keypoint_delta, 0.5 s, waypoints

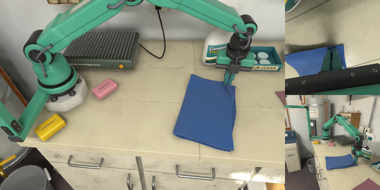R 273 555 555, 0 100 0, 96 0 -26, 4. Camera 1465, -5 74 67, 100 7 0

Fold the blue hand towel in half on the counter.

R500500500476500506524500493
